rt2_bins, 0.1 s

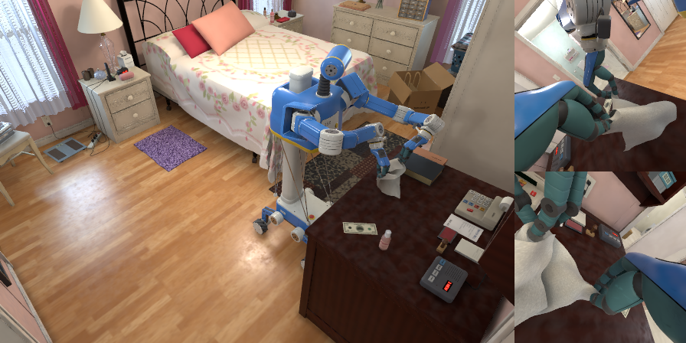R 503 -84 990, 1 0 -100, 88 -48 0, 0, tips 15 41 122, 20 55 124, 5 55 124. L 555 35 1037, 1 -25 -97, 18 95 -25, 0, tips 15 -43 123, 22 -53 125, 4 -50 123. Base. Camera 1011 -1387 2121, -55 51 -66, 69 72 -2

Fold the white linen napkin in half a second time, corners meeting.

0 126 120 138 128 128 138 254 128 128 128 128 128 128 128 128 128 122 126 137 123 128 128 255 128 128 128 128 128 128 128 128 128 128 128 128
